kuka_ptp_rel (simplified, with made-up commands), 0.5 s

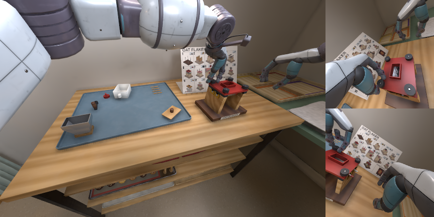R joints 138 89 -86 100 91 -62 7, 704 -590 166, 11 5 -99, 99 11 11, 45, tips 22 25 153, 29 90 155, 6 91 154. L joints 147 2 -98 80 87 -57 43, 760 -323 168, 0 0 -100, -75 67 0, 2, tips 3 -42 153, 41 -72 155, 9 -56 86. Torso joints 276. Camera 264 -9 397, 78 -8 -62, -11 -99 0

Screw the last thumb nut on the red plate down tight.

R: GRIP(45.4)
L: GRIP(9.1)
L: SET_thumb({thumb_x 17.2, thumb_y 0.2, thumb_z -0.8})
L: SET_index({index_x -14.7, index_y -0.6, index_z -0.8})
